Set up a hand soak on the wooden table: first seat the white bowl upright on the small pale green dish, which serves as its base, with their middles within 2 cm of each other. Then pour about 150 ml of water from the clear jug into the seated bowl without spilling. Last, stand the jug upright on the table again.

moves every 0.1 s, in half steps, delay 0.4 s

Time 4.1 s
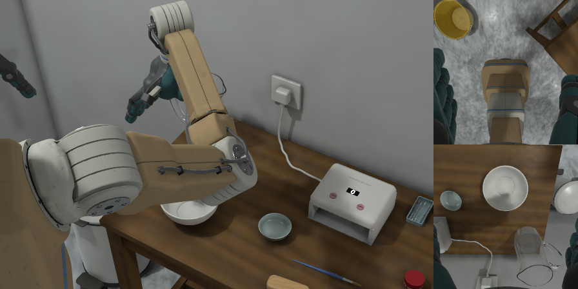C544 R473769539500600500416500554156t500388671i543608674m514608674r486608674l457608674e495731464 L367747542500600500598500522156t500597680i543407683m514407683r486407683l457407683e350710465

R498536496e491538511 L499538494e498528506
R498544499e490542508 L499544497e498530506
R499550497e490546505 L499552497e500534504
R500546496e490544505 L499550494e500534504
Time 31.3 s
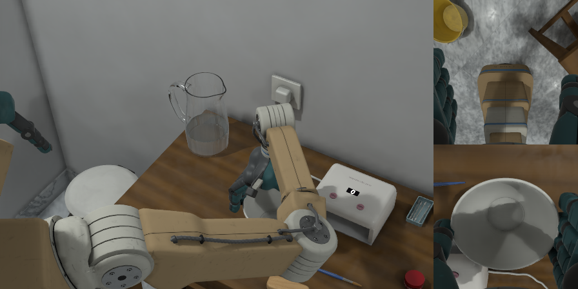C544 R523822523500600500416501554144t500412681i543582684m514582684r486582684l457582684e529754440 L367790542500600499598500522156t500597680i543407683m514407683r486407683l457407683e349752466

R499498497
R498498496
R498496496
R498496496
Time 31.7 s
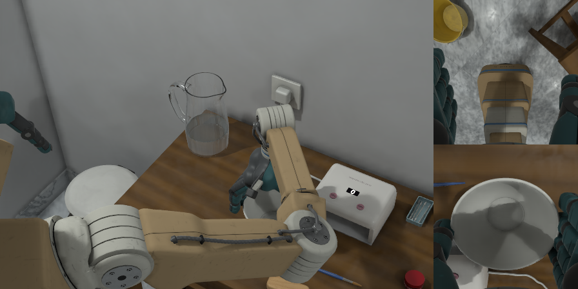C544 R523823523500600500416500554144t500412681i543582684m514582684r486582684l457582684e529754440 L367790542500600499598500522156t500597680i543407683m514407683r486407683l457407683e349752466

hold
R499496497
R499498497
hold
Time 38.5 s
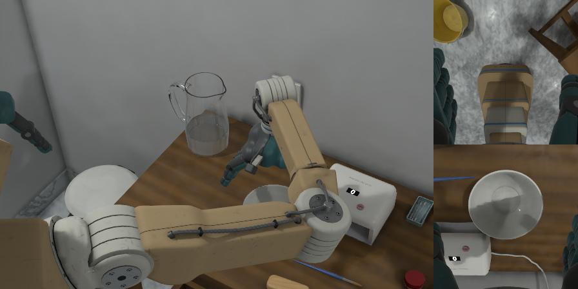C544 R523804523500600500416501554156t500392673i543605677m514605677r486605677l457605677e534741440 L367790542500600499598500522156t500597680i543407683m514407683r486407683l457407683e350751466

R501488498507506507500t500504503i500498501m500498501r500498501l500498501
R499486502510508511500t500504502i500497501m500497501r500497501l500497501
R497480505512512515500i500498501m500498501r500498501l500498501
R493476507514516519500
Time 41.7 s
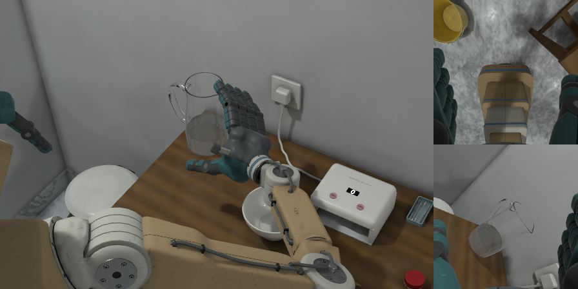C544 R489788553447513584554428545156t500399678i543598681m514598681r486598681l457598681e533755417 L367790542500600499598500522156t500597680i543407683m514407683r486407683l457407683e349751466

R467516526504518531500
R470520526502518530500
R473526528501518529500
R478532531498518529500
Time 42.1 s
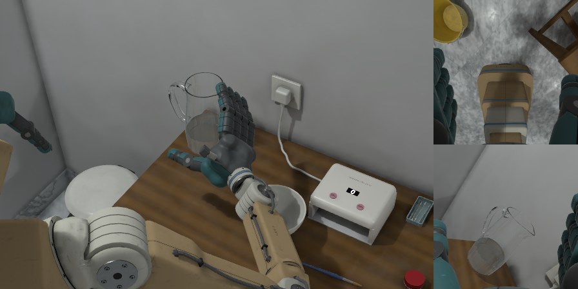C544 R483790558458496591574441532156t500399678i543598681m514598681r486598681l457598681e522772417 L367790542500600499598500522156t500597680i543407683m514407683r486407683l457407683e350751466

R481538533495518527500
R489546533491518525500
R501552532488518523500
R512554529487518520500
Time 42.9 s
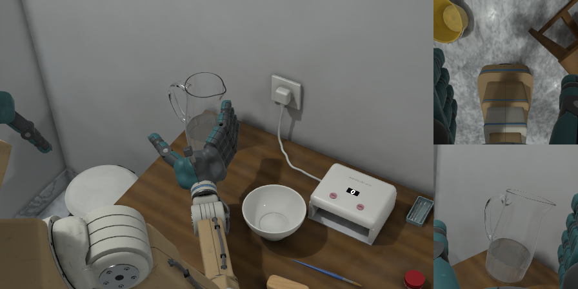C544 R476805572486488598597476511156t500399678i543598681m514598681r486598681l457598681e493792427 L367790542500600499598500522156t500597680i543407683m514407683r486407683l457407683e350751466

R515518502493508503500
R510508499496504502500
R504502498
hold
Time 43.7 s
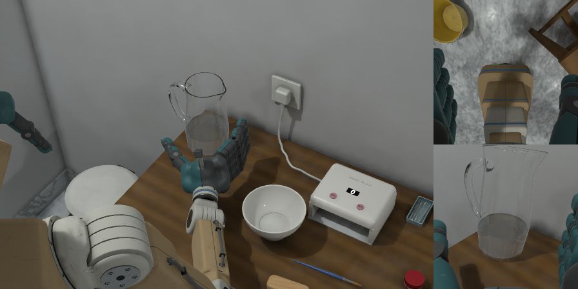C544 R483821578500500600600491500156t500399678i543598681m514598681r486598681l457598681e487793433 L367790542500600499598500522156t500597680i543407683m514407683r486407683l457407683e350751466

R497492498
R497490498
hold
hold
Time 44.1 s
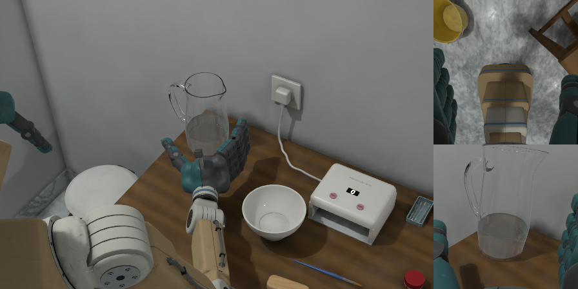C544 R483821578500500600600491500156t500399678i543598681m514598681r486598681l457598681e487793433 L367790542500600499598500522156t500597680i543407683m514407683r486407683l457407683e350751466

hold
R499494502
R498494506
R497494512
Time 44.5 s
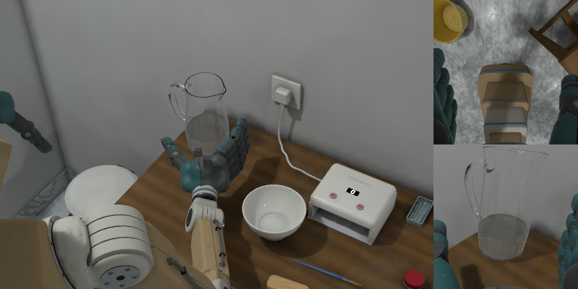C544 R483820578500500600600491500156t500399678i543598681m514598681r486598681l457598681e487793433 L367790542500600499598500522156t500597680i543407683m514407683r486407683l457407683e350751466

R498494518
R498496525
R498496529498502499500
R499496532
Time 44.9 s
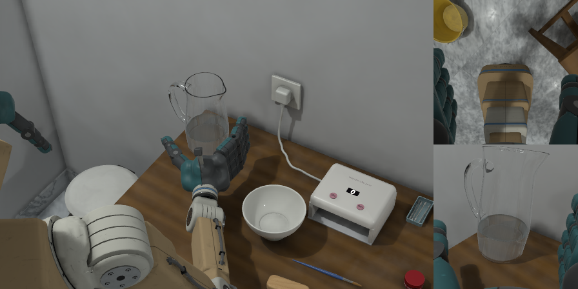C544 R483821579500500600600491500156t500399678i543598681m514598681r486598681l457598681e487793434 L367790542500600499598500522156t500597680i543407683m514407683r486407683l457407683e350751466

R499496535
R498496537
R498496537
R499496532
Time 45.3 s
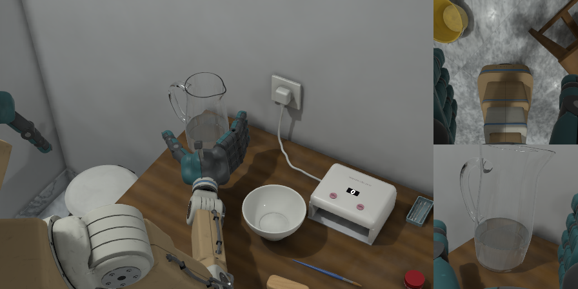C544 R483821585500500600600491500156t500399678i543598681m514598681r486598681l457598681e485791440 L367790542500600499598500522156t500597680i543407683m514407683r486407683l457407683e350751466

R500494531501502498500
R498494525
R496494521
R497494512
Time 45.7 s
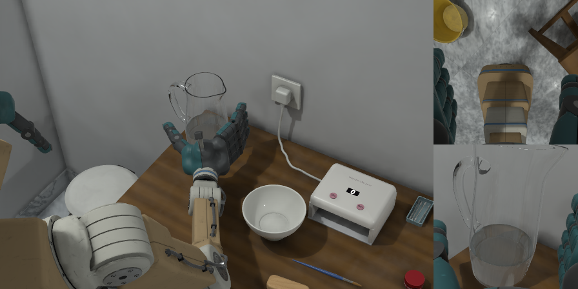C544 R483821594501500600600490499156t500399678i543598681m514598681r486598681l457598681e482788450 L367790542500600499598500522156t500597680i543407683m514407683r486407683l457407683e350752466

R497492505
R498494499
hold
hold
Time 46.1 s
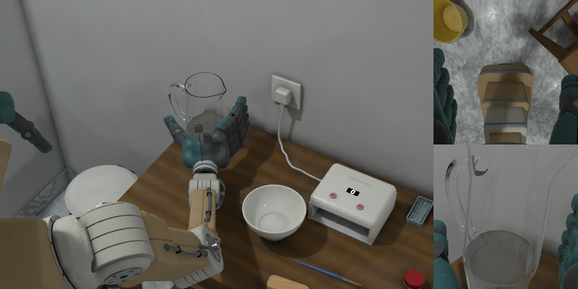C544 R483821600501500600599490499156t500399678i543598681m514598681r486598681l457598681e479784458 L367790542500600499598500522156t500597680i543407683m514407683r486407683l457407683e350752466

hold
hold
hold
hold
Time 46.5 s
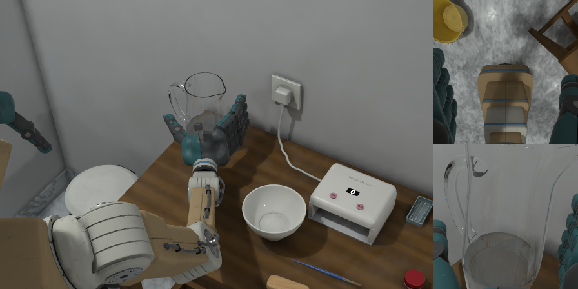C544 R483821601501500600599490499156t500399678i543598681m514598681r486598681l457598681e478783460 L367790542500600499598500522156t500597680i543407683m514407683r486407683l457407683e350752466

R500494493
hold
R499492494
hold
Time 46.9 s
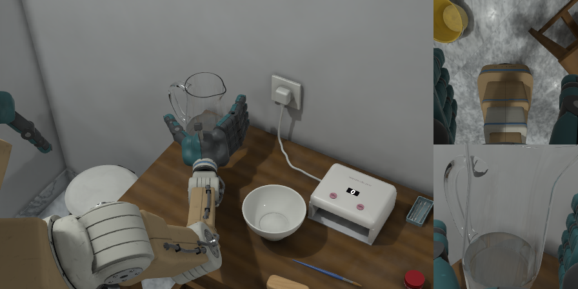C544 R483822601501500600599490499156t500399678i543598681m514598681r486598681l457598681e478783460 L367790542500600499598500522156t500597680i543407683m514407683r486407683l457407683e350752466

Rt500502501i500497501m500497501r500497501l500497501
Rt500504503i500495503m500495503r500495503l500495503
hold
Rt500506502i500497502m500497502r500497502l500497502
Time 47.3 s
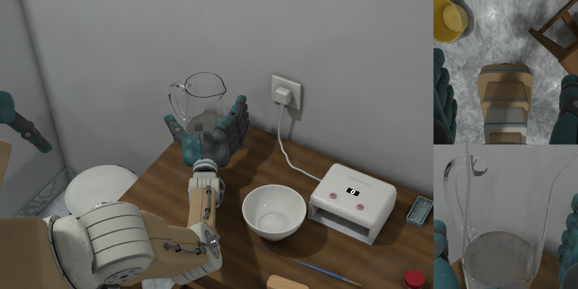C544 R483822601501500600599490499156t500399678i543598681m514598681r486598681l457598681e478784460 L367790542500600499598500522156t500597680i543407683m514407683r486407683l457407683e350752466

Rt500508502i500495501m500495501r500495501l500495501
Rt500506500i500495500m500495500r500495500l500495500
Rt500504500i500495500m500495500r500495500l500495500
Rt500503500i500496500m500496500r500496500l500496500
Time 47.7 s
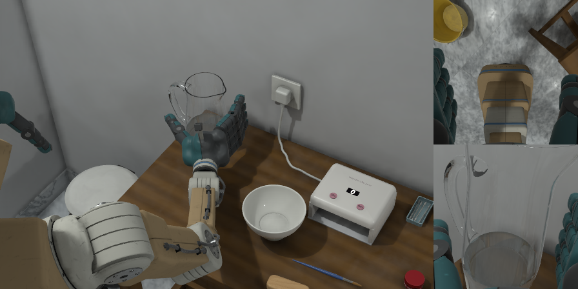C544 R483822601501500600599490499156t500401679i543594683m514594683r486594683l457594683e478784460 L367790542500600499598500522156t500597680i543407683m514407683r486407683l457407683e350752466

Rt500504500i500496500m500496500r500496500l500496500
Ri500496500m500496500r500496500l500496500
Rt500503500i500496500m500496500r500496500l500496500
Rt500503500i500496500m500496500r500496500l500496500
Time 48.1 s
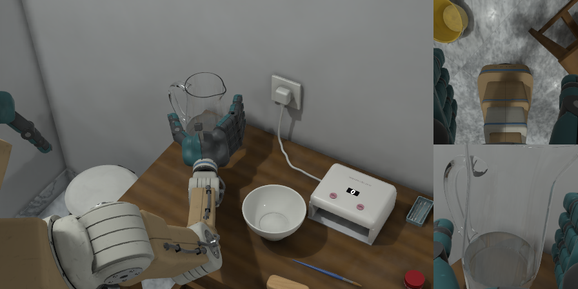C544 R483822601501500600599490499153t500409681i543588684m514588684r486588684l457588684e478784460 L367790542500600499598500522156t500597680i543407683m514407683r486407683l457407683e350752466

Rt500503499i500496499m500496499r500496499l500496499
Rt500503499i500496499m500496499r500496499l500496499
Rt500503500i500496500m500496500r500496500l500496500
Rt500504499i500495500m500495500r500495500l500495500
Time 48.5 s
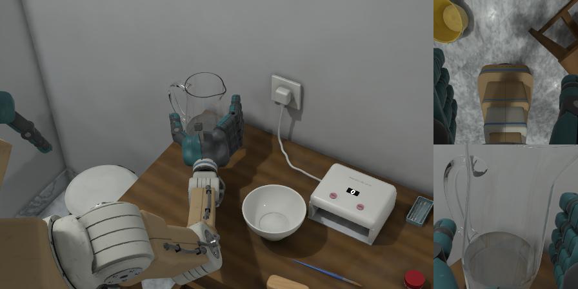C544 R483822601501500600599490499144t500413681i543583684m514583684r486583684l457583684e478784460 L367790542500600499598500522156t500597680i543407683m514407683r486407683l457407683e350752466

Rt500504500i500495500m500495500r500495500l500495500
Rt500504500i500495500m500495500r500495500l500495500
Rt500504500i500495500m500495500r500495500l500495500
Rt500504500i500495500m500495500r500495500l500495500
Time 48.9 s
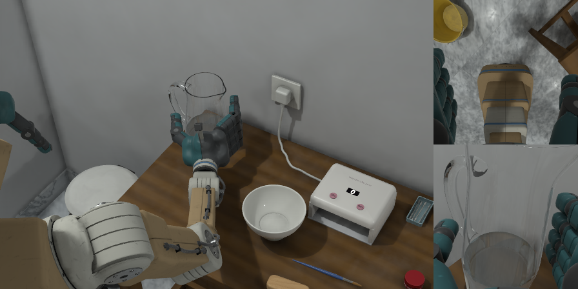C544 R483822601501500600599490499135t500416681i543578683m514578683r486578683l457578683e478784460 L367790542500600499598500522156t500597680i543407683m514407683r486407683l457407683e350752466

Rt500504500i500495500m500495500r500495500l500495500
Rt500504500i500495500m500495500r500495500l500495500
Rt500504500i500495500m500495500r500495500l500495500
Rt500504500i500495500m500495500r500495500l500495500
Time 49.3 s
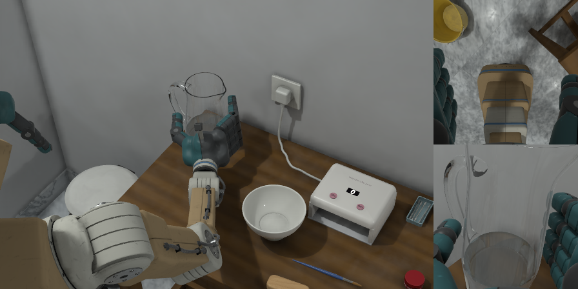C544 R483822601501500600599490499125t500421681i543572683m514572683r486572683l457572683e478784460 L367790542500600499598500522156t500597680i543407683m514407683r486407683l457407683e350752466

Rt500504500i500495500m500495500r500495500l500495500
Rt500504500i500495500m500495500r500495500l500495500
Rt500504500i500495500m500495500r500495500l500495500
Rt500504500i500494500m500494500r500499500l500499500
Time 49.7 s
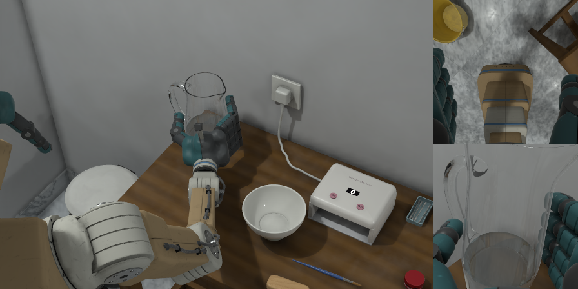C544 R483822601501500600599490499115t500425681i543566683m514566683r486566683l457566683e478784460 L367790542500600499598500522156t500597680i543407683m514407683r486407683l457407683e350752466

Ri500498500m500498500r500498500l500498500
Rt500513501i500495500m500495500r500495500l500495500
Rt500522501i500491500m500491500r500491500l500491500
Rt500525500i500489500m500489500r500489500l500489500
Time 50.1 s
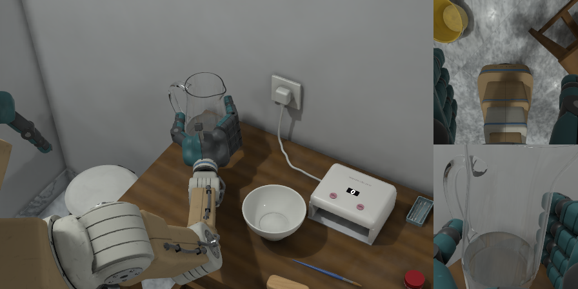C544 R483822601501500600599490499107t500428680i543561683m514561683r486561683l457561683e478783460 L367790542500600499598500522156t500597680i543407683m514407683r486407683l457407683e350752466

Rt500525500i500488500m500488500r500488500l500488500
Ri500487500m500487500r500487500l500487500
hold
hold
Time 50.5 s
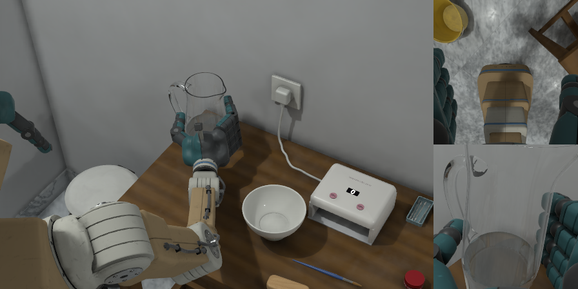C544 R483822601501500600599490499105t500430680i543561683m514561683r486561683l457561683e478783460 L367790542500600499598500522156t500597680i543407683m514407683r486407683l457407683e350752466

hold
hold
R497490493
R497488493
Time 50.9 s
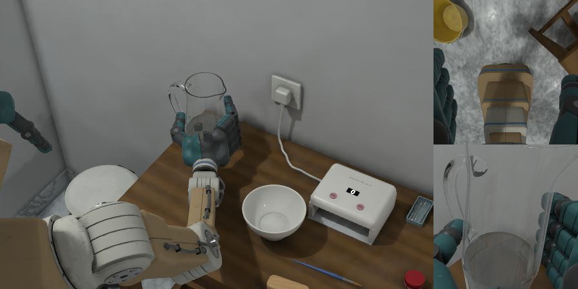C544 R483822601502500600599490498104t500430680i543561683m514561683r486561683l457561683e478783460 L367790542500600499598500522156t500597680i543407683m514407683r486407683l457407683e350752466

R498482492
R496476491
R496470491
R498462492
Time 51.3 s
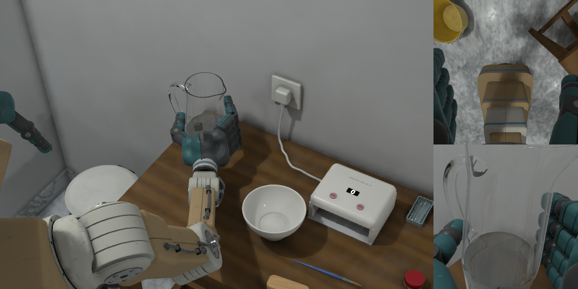C544 R483822601502500600599490498104t500430680i543560683m514560683r486560683l457560683e478784460 L367790542500600499598500522156t500597680i543407683m514407683r486407683l457407683e350752466

R499456494
R497460493
R495464492
R495468492
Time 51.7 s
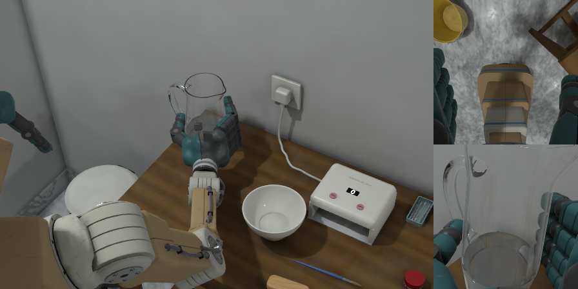C544 R484821600502501600599490498104t500430680i543560683m514560683r486560683l457560683e480785457 L367790542500600498598500522156t500597680i543407683m514407683r486407683l457407683e350752466

R497472493
R498480492
hold
hold
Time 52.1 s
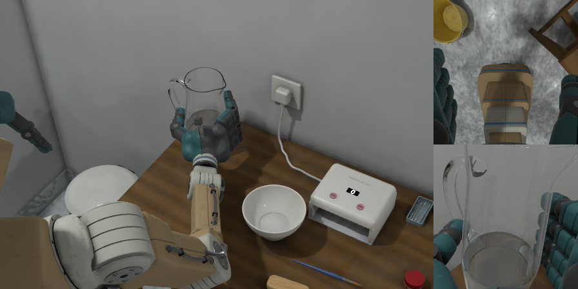C544 R484815599501501600599490499104t500430680i543560683m514560683r486560683l457560683e482786454 L367790542500600498598500522156t500597680i543407683m514407683r486407683l457407683e350752466

hold
hold
hold
hold
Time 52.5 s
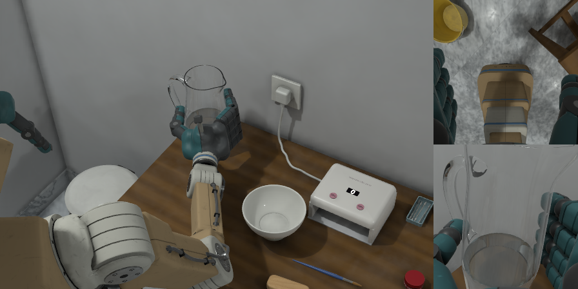C544 R484814599501500600599490499104t500430680i543560683m514560683r486560683l457560683e483786453 L367790542500600498598500522156t500597680i543407683m514407683r486407683l457407683e350752466

hold
hold
hold
hold
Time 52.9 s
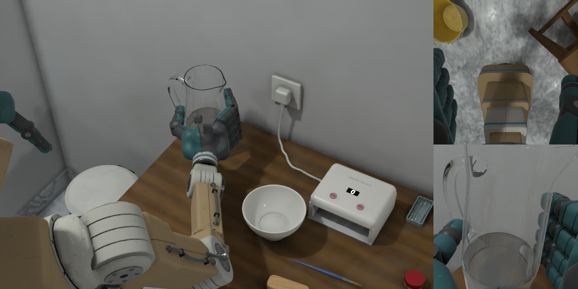C544 R484814599501500600599490499104t500430680i543560683m514560683r486560683l457560683e483786453 L367790542500600499598500522156t500597680i543407683m514407683r486407683l457407683e350752466

R497484493
R496484491
R498482489
R498482485
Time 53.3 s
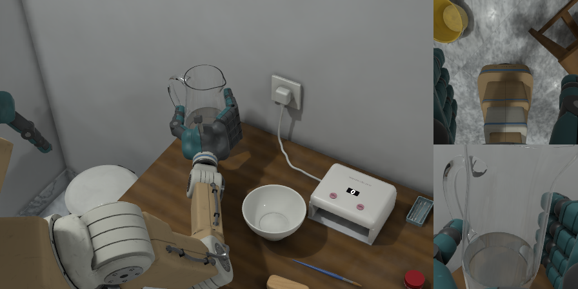C544 R484814599501500600599490499104t500430680i543560683m514560683r486560683l457560683e483786453 L367790542500600499598500522156t500597680i543407683m514407683r486407683l457407683e350752466

R499480483
R498480480502502501500
R498478480
R499478478502502501500
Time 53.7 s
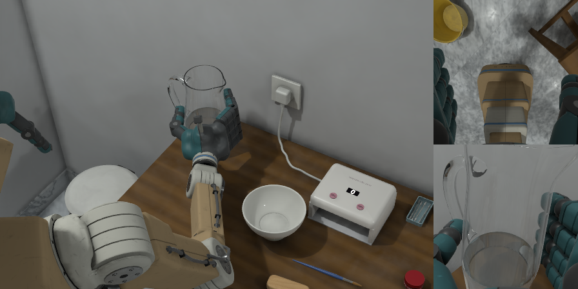C544 R484813598501500600599490499104t500430680i543560683m514560683r486560683l457560683e484786452 L367790542500600498598500522156t500597680i543407683m514407683r486407683l457407683e350752466

R501478477
R500478474501502503500
R500474474
R501476472502502504500
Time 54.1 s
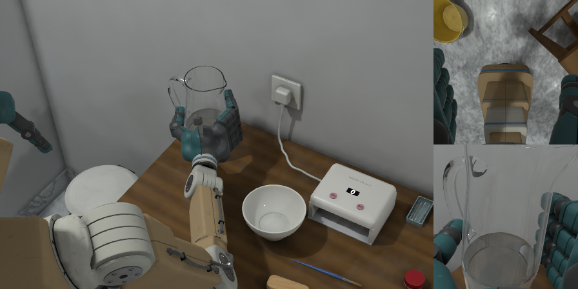C544 R484811595502500600599490498104t500430680i543560683m514560683r486560683l457560683e485788448 L367790542500600498598500522156t500597680i543407683m514407683r486407683l457407683e350752466

R499474471503502507500
R499476471505502508500
R500474469505504508500
R500474469505504510500
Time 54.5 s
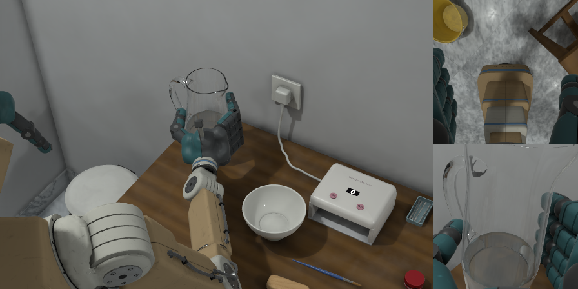C544 R485810590504500600600491496104t500430680i543560683m514560683r486560683l457560683e487789443 L367790542500600498598500522156t500597680i543407683m514407683r486407683l457407683e350752466

R500474469506502513500
R502474471508502514500
R503474469509502515500
R501476468510502518500
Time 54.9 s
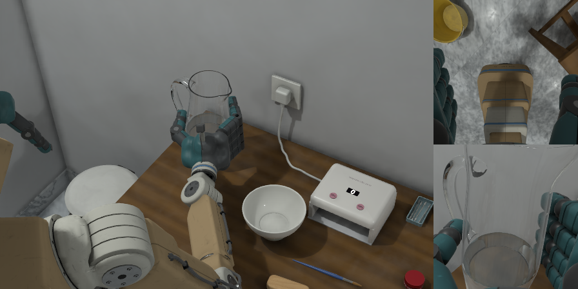C544 R486807585507498600600497493104t500430680i543560683m514560683r486560683l457560683e489791437 L367790542500600498598500522156t500597680i543407683m514407683r486407683l457407683e350752466

R502480466509502520500
R502478466512504519500
R502480466512504519500
R501480468512502519500
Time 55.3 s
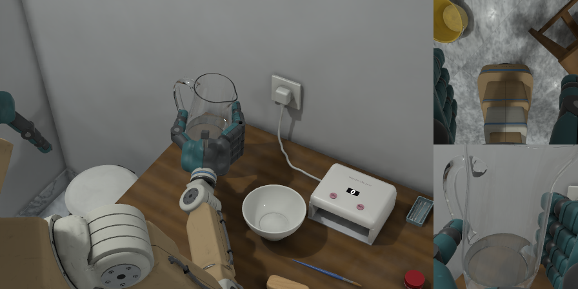C544 R487804579508494599599506492104t500430680i543560683m514560683r486560683l457560683e490792432 L367790542500600498598500522156t500597680i543407683m514407683r486407683l457407683e350752466

R501482468510502521500
R503482469510502521500
R504482467512504519500
R504482467512504519500
